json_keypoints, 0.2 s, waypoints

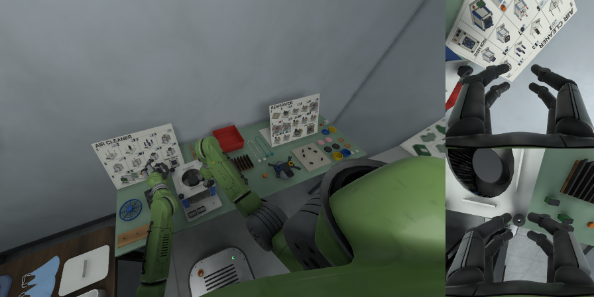R 447 -100 197, 0 0 -100, 33 -94 0, 26, tips 18 -21 146, 18 21 146, -18 21 146, -18 -21 146. L 585 138 255, 96 12 -25, 11 63 76, 36, tips 19 26 147, 18 -26 147, -18 -26 147, -18 25 146. Base. Head -21 52. Camera 103 -26 888, 58 -22 -78, -35 -94 0
{"right": {"points": [446.7, -99.1, 317.5, 439.3, -78.0, 197.4, 454.2, -121.2, 197.5], "thumb": [18.5, -20.8, 146.5], "index": [18.4, 21.0, 146.3], "middle": [-18.4, 21.0, 146.3], "ring": [-18.4, -20.8, 146.2]}, "left": {"points": [469.6, 123.5, 284.6, 588.1, 155.9, 276.5, 581.8, 120.6, 234.0], "thumb": [18.5, 26.0, 146.9], "index": [18.4, -25.7, 146.9], "middle": [-18.4, -25.9, 146.7], "ring": [-18.4, 25.4, 146.5]}, "base": [0.0, 0.0, 0.000], "head": [-0.360, 0.901]}

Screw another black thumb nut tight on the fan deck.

{"right": {"points": [447.2, -99.2, 317.2, 439.6, -77.9, 197.2, 454.7, -121.3, 197.3], "thumb": [18.5, -21.0, 146.5], "index": [18.4, 20.5, 146.2], "middle": [-18.4, 21.5, 146.2], "ring": [-18.4, -21.0, 146.2]}, "left": {"points": [475.7, 111.5, 296.8, 585.8, 158.6, 267.9, 584.0, 111.7, 238.1], "thumb": [18.5, 25.6, 146.8], "index": [18.4, -25.7, 146.8], "middle": [-18.4, -26.3, 146.2], "ring": [-18.4, 25.7, 146.5]}, "head": [-0.359, 0.901]}
